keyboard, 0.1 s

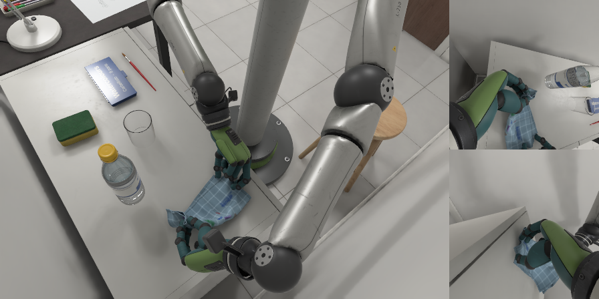R 49 666 288, -21 85 -49, 83 -10 -55, 34, tips 15 23 124, 24 71 126, 6 72 125, -9 40 64, -21 39 57. L -32 594 156, -32 51 80, 62 -53 58, 0, tips 15 -43 122, 23 -56 125, 6 -54 124, -10 -43 56, -22 -42 51. Camera 684, 6 87 48, 100 -6 0

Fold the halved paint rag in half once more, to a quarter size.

R> a1 r5 w1 e2 l2 z3 thumb 0 -4 0 index 0 2 0 middle 0 3 0 L> a1 f3 s1 k2 j1
